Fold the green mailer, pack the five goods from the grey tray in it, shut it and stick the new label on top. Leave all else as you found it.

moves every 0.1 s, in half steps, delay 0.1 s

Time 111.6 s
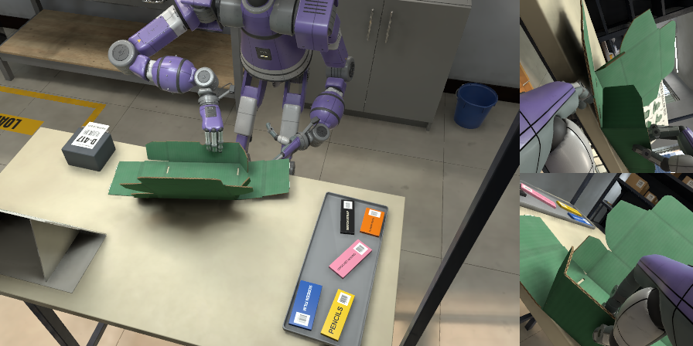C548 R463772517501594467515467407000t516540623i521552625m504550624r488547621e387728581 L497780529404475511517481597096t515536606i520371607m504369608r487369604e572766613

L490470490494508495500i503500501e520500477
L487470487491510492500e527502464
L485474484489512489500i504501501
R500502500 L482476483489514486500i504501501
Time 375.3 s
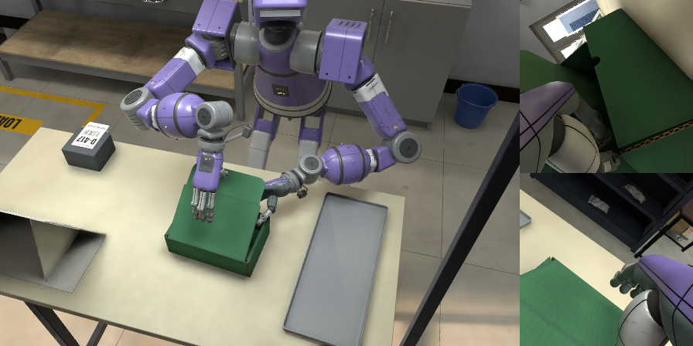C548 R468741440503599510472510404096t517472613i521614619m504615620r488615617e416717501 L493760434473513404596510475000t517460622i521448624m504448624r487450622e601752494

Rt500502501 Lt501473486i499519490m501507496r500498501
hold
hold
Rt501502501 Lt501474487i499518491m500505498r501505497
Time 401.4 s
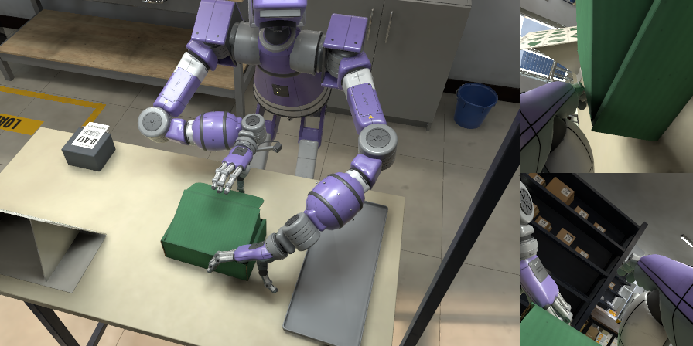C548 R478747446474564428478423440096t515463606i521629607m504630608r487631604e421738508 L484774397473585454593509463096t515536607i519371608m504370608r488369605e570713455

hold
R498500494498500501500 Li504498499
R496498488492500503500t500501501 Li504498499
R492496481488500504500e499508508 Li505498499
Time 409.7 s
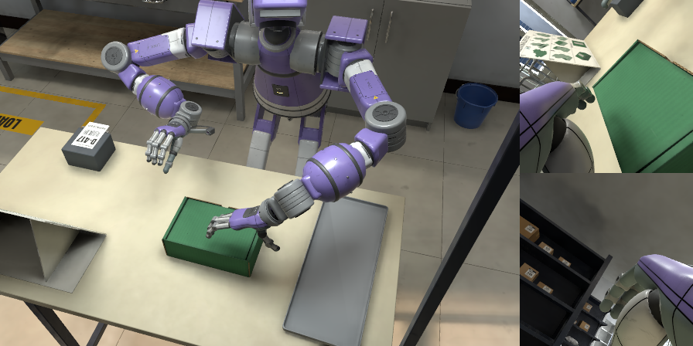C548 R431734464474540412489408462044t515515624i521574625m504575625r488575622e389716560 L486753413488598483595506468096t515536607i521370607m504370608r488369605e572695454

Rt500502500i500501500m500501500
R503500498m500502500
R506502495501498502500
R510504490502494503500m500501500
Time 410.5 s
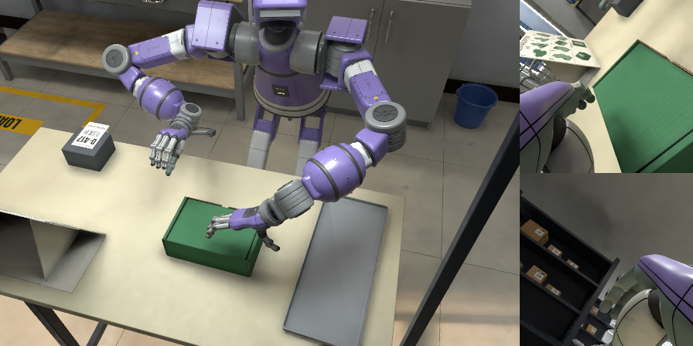C548 R435735460477542412494409459039t515520624i521574625m504574625r488574622e390719559 L486753413488598483595506468096t515536607i521370607m504370608r488369605e572695454

R527508476506486508500e506524498
R527506476506486508500e507528499
R527504476505484509500e510530503
R526506475505482509500e512534506
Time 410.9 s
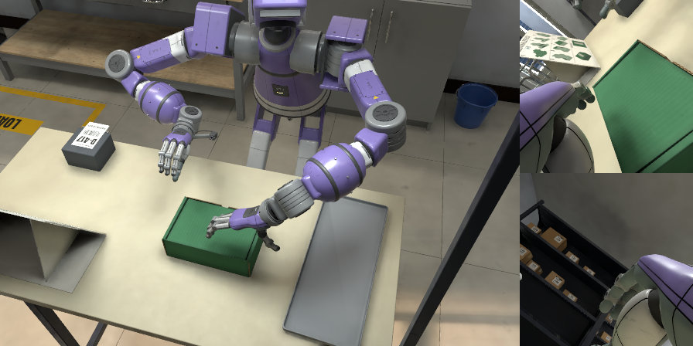C548 R441737455484544412503411455039t515520624i521574625m504574625r488574622e392725558 L486753413488598483595506468096t515536607i521370607m504370608r488369605e572695454

R522502476503484510500e515536509
R517502479503484510500e517538512
R511504481503484510500e519540518
R503502485500486510500e520540522
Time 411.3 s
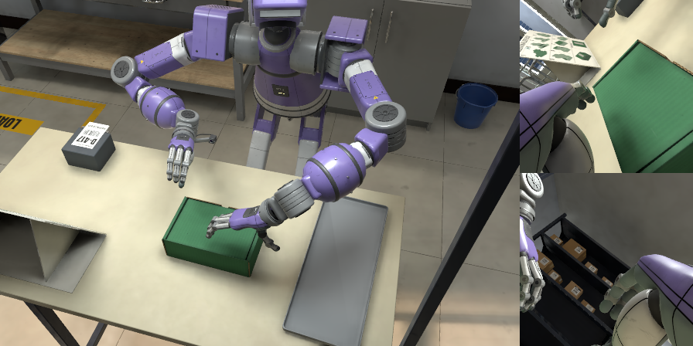C548 R445737451490545412514413454039t515520624i521574625m504574625r488574622e394731560 L486753413488598483595506468096t515536607i521370607m504370608r488369605e572695454

R491500489499488511500e524538527
R481502495499490511500e525538536
R470504500499492511500e529538541
R461506508497492512500e530536545
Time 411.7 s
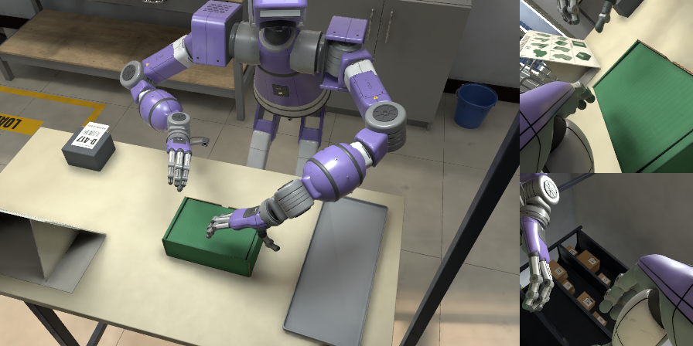C548 R444737449494545411525414455039t515520624i521574625m504574625r488574622e399738565 L486753413488598483595506468096t515536607i521370607m504370608r488369605e572695454

R448506515497494515500e532532551
R440508524495498516500e534528554
R430510534496500518500e537524560
R423512542497502515500
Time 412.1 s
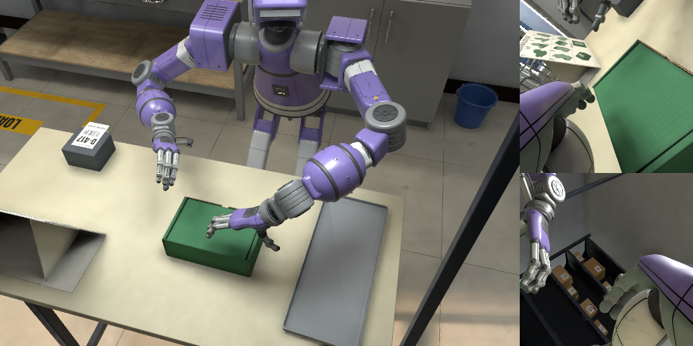C548 R434739452494543410536416458039t515520624i521574625m504574625r488574622e405745575 L486753413488598483595506468096t515536607i521370607m504370608r488369605e572695454

R416512552498504507500
R411516564499508493500
R406516575499512483500
R403516588498514481500
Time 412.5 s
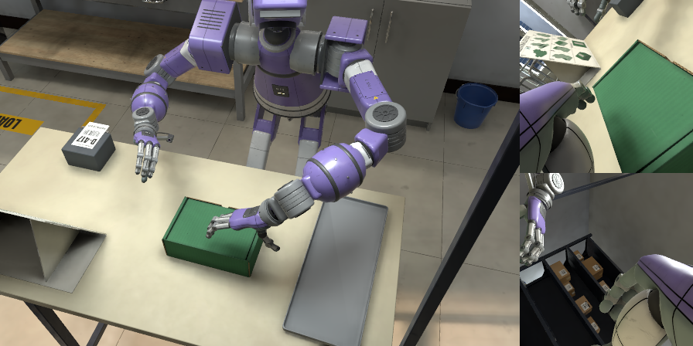C548 R417742462490541409539418458039t515520624i521574625m504574625r488574622e413748589 L486753413488598483595506468096t515536607i521370607m504370608r488369605e572695454

R406512598498516481500
R411510607496518478500
R416506613495518474500
R422502621494518472500
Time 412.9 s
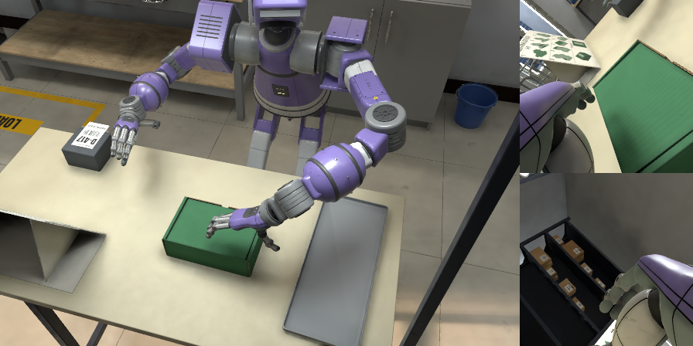C548 R398744482486541410523413456039t515520624i521574625m504574625r488574622e426749603 L486753413488598483595506468096t515536607i521370607m504370608r488369605e572695454

R432496624493518475500
R442490618493518478500
R453486610494518482500
R462484601493516485500
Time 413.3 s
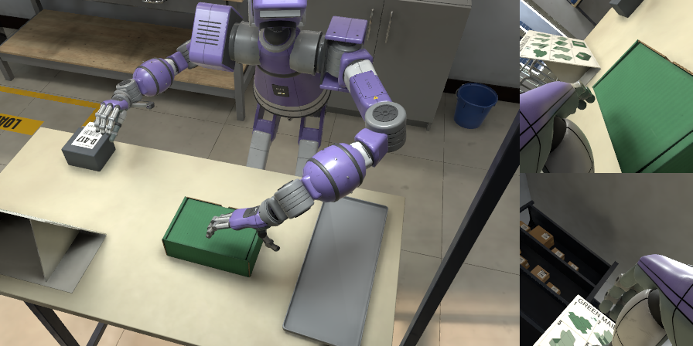C548 R384743508482540410502409459039t515520624i521574625m504574625r488574622e439745615 L486753413488598483595506468096t515536607i521370607m504370608r488369605e572695454

R472484585493512491500e538480529
R480484572495510494500
R486488554496508495500
R490490536498506497500
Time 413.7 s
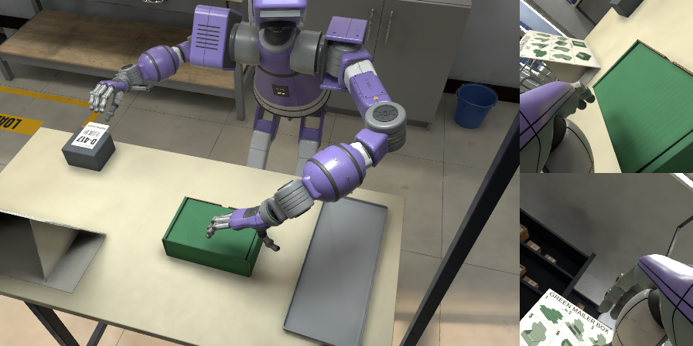C548 R377740527476538411492408463039t515520624i521574625m504574625r488574622e447741621 L486753413488598483595506468096t515536607i521370607m504370608r488369605e572695454

R495494519
hold
hold
hold
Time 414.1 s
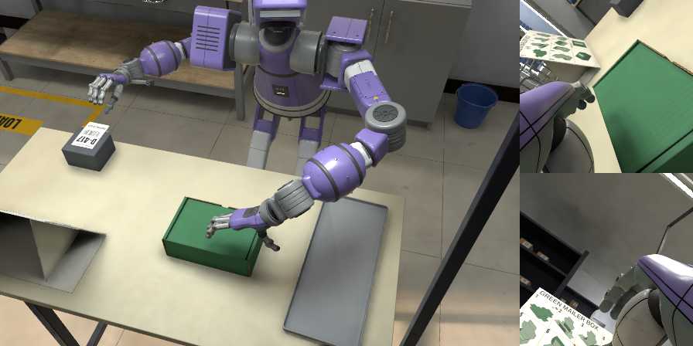C548 R376738532474538411490407464039t515520624i521574625m504574625r488574622e449739623 L486753413488598483595506468096t515536607i521370607m504370608r488369605e572695454

hold
R496510518497500500500
R491522540496500501500
R483534563494500502500
R480542576492500503500
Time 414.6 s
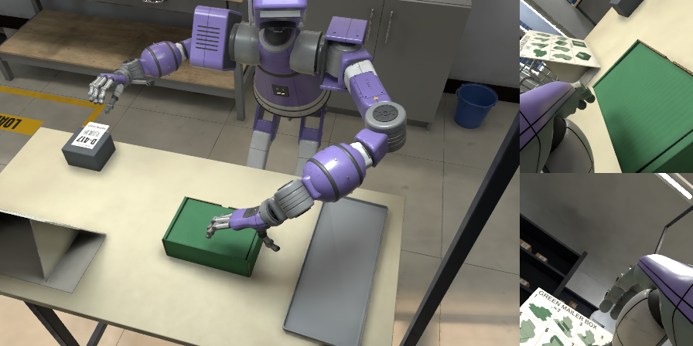C548 R374741537474536410490407466039t515520624i521574625m504574625r488574622e451741622 L486753413488598483595506468096t515536607i521370607m504370608r488369605e572695454

R478548580491500502500
R479552574491500502500
R476566557491500502500
R475576537494500502500
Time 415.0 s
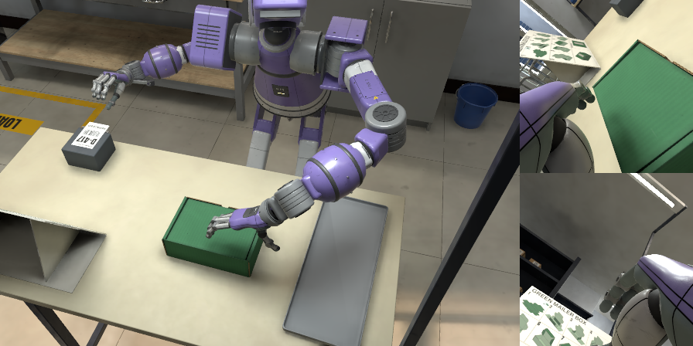C548 R371749551473530409492405471039t515520624i521574625m504574625r488574622e451743620 L486753413488598483595506468096t515536607i521370607m504370608r488369605e572695454

R481570515496500501500
R488552501497500500500
R493528498
hold
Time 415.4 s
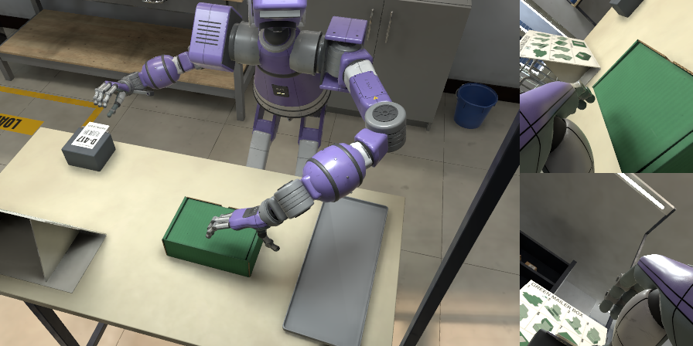C548 R367763556473526407493403475039t515520624i521574625m504574625r488574622e446749614 L486753413488598483595506468096t515536607i521370607m504370608r488369605e572695454

hold
hold
R497504490t500502500i500499500r500498500
R494506479t500508499i500496500m500498500r500495500
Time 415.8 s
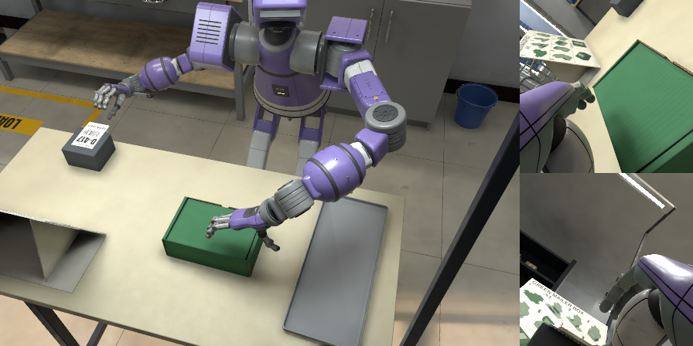C548 R366764556473526407492403475039t515520624i521574625m504574625r488574622e445749614 L486753413488598483595506468096t515536607i521370607m504370608r488369605e572695454

R488510469t500505500i500495500m500495500
R485512461t500504500i500495500r500495500
R484510457t500502500i500495500m500495500r500496500
R487508460t500503500i500495500m500495500r500495500
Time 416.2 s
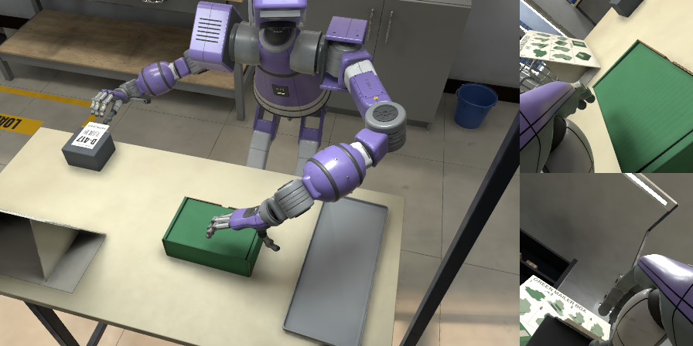C548 R364766549473526407492403475028t515526624i521568625m504570625r488568622e443751611 L486753413488598483595506468096t515536607i521370607m504370608r488369605e572695454

R491504466m500495500r500497500
R493502478t500501500m500499500
R497500487t501509498i500494499m500498499
Rt500501500i501500500m500499500
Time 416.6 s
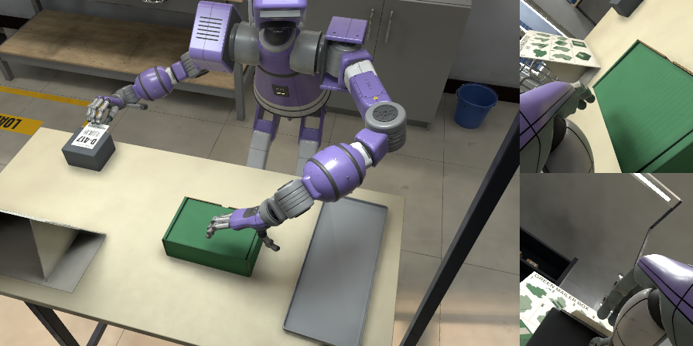C548 R362767542473526407492403475021t515528624i521564625m504565625r488565622e440753608 L486753413488598483595506468096t515536607i521370607m504370608r488369605e572695454

R500502500t500502500i500498500
Rt500506499i500496499m500497500
Rt499498501i500502500m499500500
Rt499499501i500499500m500498500r500497500
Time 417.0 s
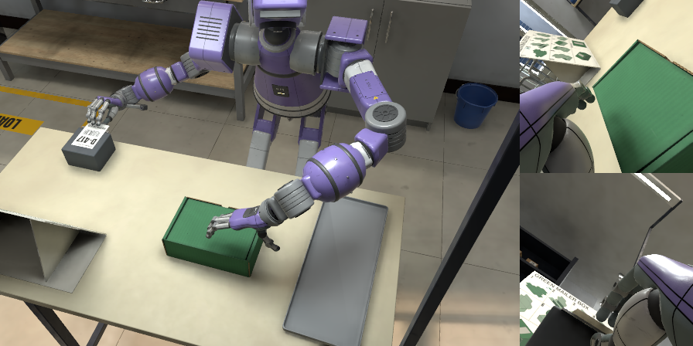C548 R362767542473526407492403475012t516534623i521560624m504563625r488565622e440753608 L486753413488598483595506468096t515536607i521370607m504370608r488369605e572695454

Rt499501501i500498501m500496500r500495500
Ri500497500r500495500
Rt500505500i500496500m500495500r500495500
Rt500504500i500495500m500496500r500495500
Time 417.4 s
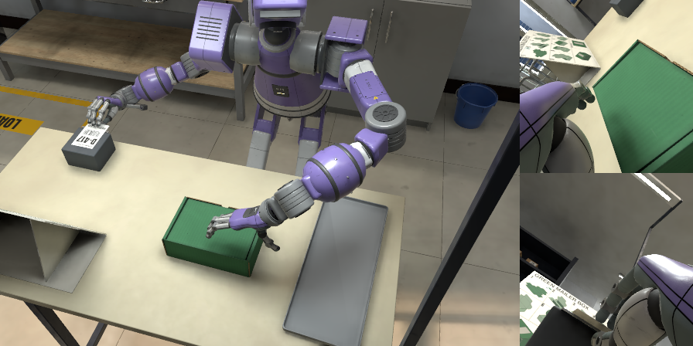C548 R362767542473526407492403475009t515535624i521559625m504559625r488560622e440753608 L486753413488598483595506468096t515536607i521370607m504370608r488369605e572695454

Rt500504500m500496500r500495500
Rt500504500i500495500m500495500r500495500
Rt500504500i500499500m500495500r500495500
R500500500t500504500m500501500
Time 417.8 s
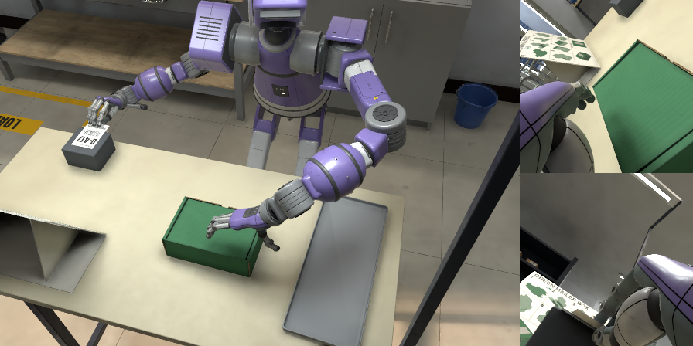C548 R362767542473526407492403475000t515539624i521554626m504554626r488554622e440753608 L486753413488598483595506468096t515536607i521370607m504370608r488369605e572695454

Rt500503499i500497499m500499499r500499499
Rt501508497i499494498m500498498r500497499
Rt501509496i499493497m500497498
Rt501510497i499493498m500496499r500498499
Rt501510497r501497499
R500498503
R500494503
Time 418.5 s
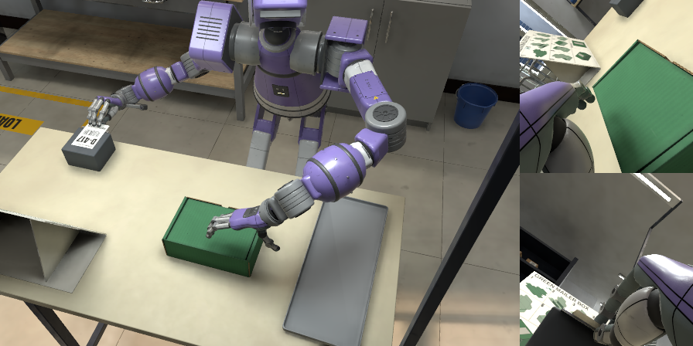C548 R362767542473526407493403475000t515541624i521553626m504554625r488552622e440753608 L486753413488598483595506468096t515536607i521370607m504370608r488369605e572695454

R501490504
R502486506
R502484509
R503484510e507498502
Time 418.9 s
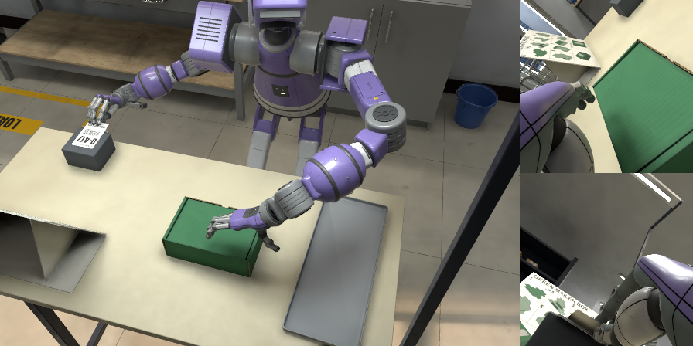C548 R362765543473526407492404475000t515541624i521553626m504553625r488551622e440752609 L486754413488598483595506468096t515536607i521370607m504370608r488369605e572695454

R502484506e506500501
R501484504e504498505
R502486506
R501486507
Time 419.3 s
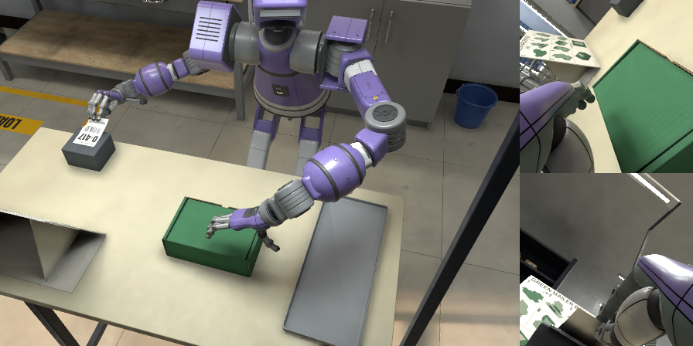C548 R363762544473526407492404475000t515541624i521553626m504553625r488550621e442752610 L486754413488598483595506468096t515536607i521370607m504370608r488369605e572695454

R501488504
R501492502
hold
hold
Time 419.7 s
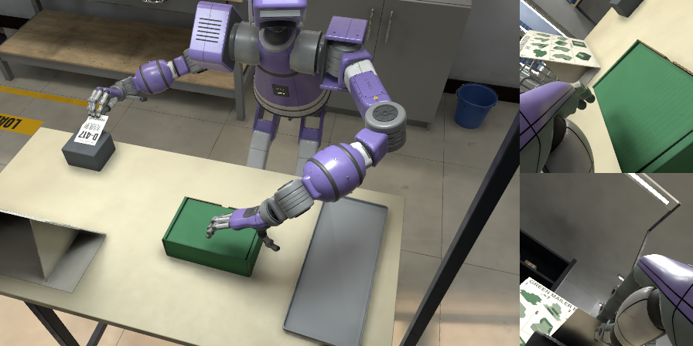C548 R363760545473526407492404475000t515541624i521553626m504553625r488550621e442751611 L486753413488598483595506468096t515536607i521370607m504370608r488369605e572695454

hold
R501488502
R503476500
R503462500
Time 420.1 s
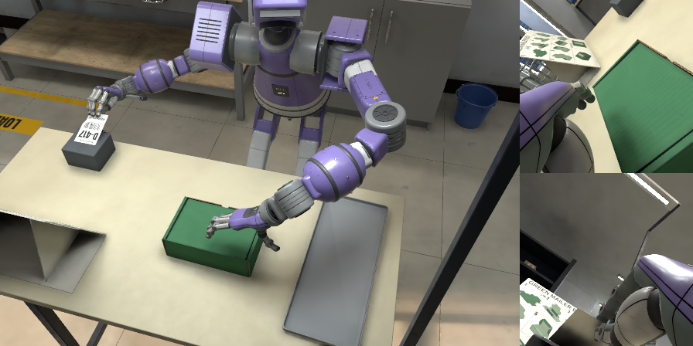C548 R363758545473526407492404475000t515541624i521553626m504553625r488550621e443750612 L486753413488598483595506468096t515536607i521370607m504370608r488369605e572695454

R503454500
R508450497503500500500
R514452492
R519456485
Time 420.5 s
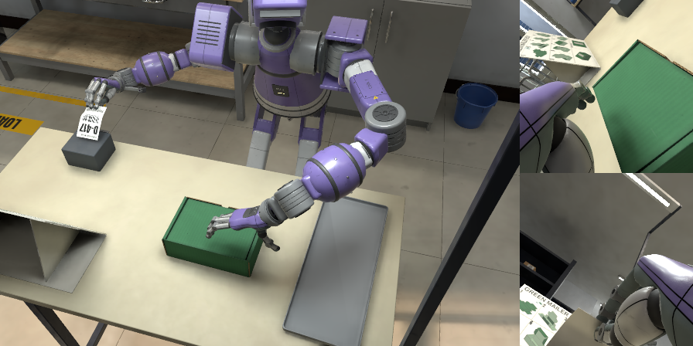C548 R364749545473528408492404474000t515541624i521553626m504553625r488550621e444747615 L486753413488598483595506468096t515536607i521370607m504370608r488369605e572695454

R524462479502500499500
R529470472
R535476470
R535480467500500500500
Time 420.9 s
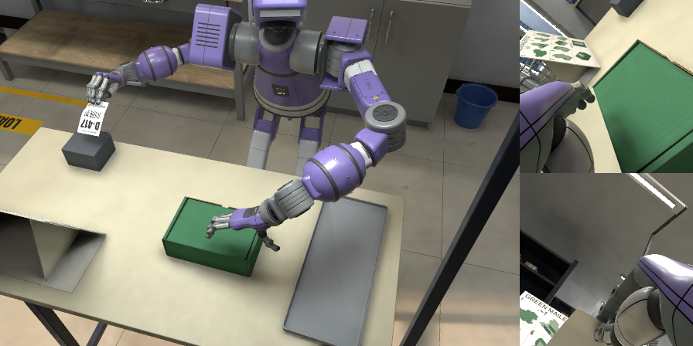C548 R369742540473529408492404473000t515541624i521553626m504553625r488550621e448744619 L486753413488598483595506468096t515536607i521370607m504370608r488369605e572695454

R535480467503498500500
R535482467
R535484467502500499500
R529488475
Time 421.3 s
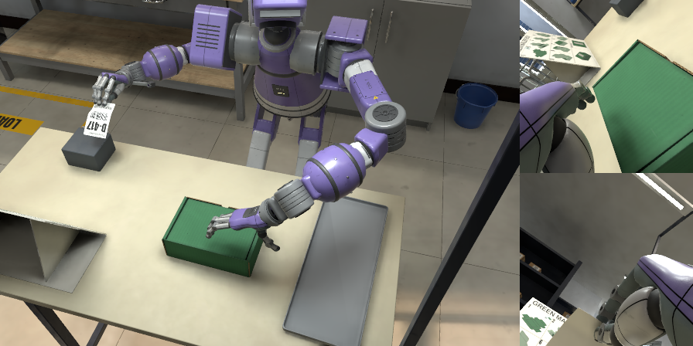C548 R377738533474530408492405471000t515541624i521553626m504553625r488550621e452743621 L486753413488598483595506468096t515536607i521370607m504370608r488369605e572695454

R519492482t500508497
R508496491
R503498498
hold
